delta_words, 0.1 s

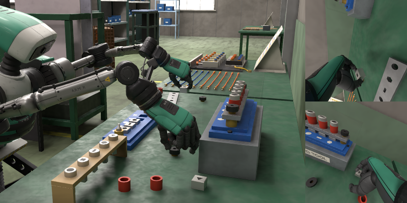R 66 327 806, 9 96 28, 93 1 -37, 27, tips 15 17 124, 15 76 125, 6 43 74, -10 40 66, -21 39 60. L 128 319 1424, 28 77 57, -90 0 44, 13, tips 15 -28 124, 15 -67 125, 6 -45 63, -10 -42 56, -22 -42 51. Base. Camera 410, 0 26 97, 100 0 0

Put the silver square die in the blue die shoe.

R right 33 down 8 near 29 tipaway 2 cw 1 tipright 1 open 1t500500500i500499500m500500499r500500500l500500500 L left 35 up 3 near 42 ccw 2 close 13t501484496i502516495m500500500r500500499l501500501 B500500500
